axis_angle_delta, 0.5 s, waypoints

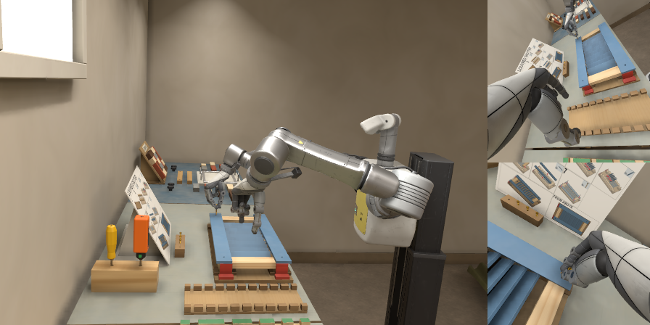R 701 -118 954, -22 9 -97, 96 21 -19, 0, tips 18 47 134, 25 58 135, 7 53 135, -11 45 64. L 534 520 1103, 0 -1 -100, -53 85 0, 44, tips 12 -9 132, 16 -93 134, 7 -47 80, -11 -43 71. Base. Camera 484 1606 1475, 7 -98 -18, -99 -8 6

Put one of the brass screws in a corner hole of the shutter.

right position: 0.1 0.0 -0.1; rotation: -0.95 -0.31 -0.02 6.0; thumb: 0.0 0.3 -0.1; index: 0.0 -0.1 0.0; middle: 0.0 -0.1 -0.1; ring: 0.0 0.0 0.0
left position: 0.0 0.0 0.0; gripper: 4.5; thumb: 0.0 0.0 0.0; index: 0.0 0.0 -0.1; middle: 0.0 0.0 0.0; ring: 0.0 0.0 -0.1
base: 0.0 0.0 0.0
